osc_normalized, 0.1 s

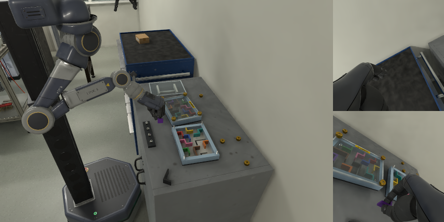R 305 -316 70, 10 -4 -99, 88 -46 11, 0, tips 15 39 125, 16 54 126, 6 44 66, -10 41 58, -22 41 53. L 398 311 383, 0 0 -100, -100 0 0, 96, tips 15 12 123, 21 -106 124, 4 -106 125, -13 -107 122, -28 -104 102. Base. Camera 17 -979 643, 36 72 -60, 90 -45 0

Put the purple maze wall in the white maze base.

[0.030, -0.066, 0.032, 0.000, -0.001, -0.107, 1.00, 0.000, 0.000, 0.000, 0.000, 0.000, 0.000, 0.000, 0.000, 0.000, 0.000, 0.000, 0.000, 0.000, 0.000, 0.000, 0.000, 0.000, 0.000, 0.000, 0.000, 0.000, -1.00, 0.000, 0.000, 0.000, 0.000, 0.000, 0.000, 0.000, 0.000, 0.000, 0.000, 0.000, 0.000, 0.000, 0.000, 0.000, 0.000, 0.000, 0.000]
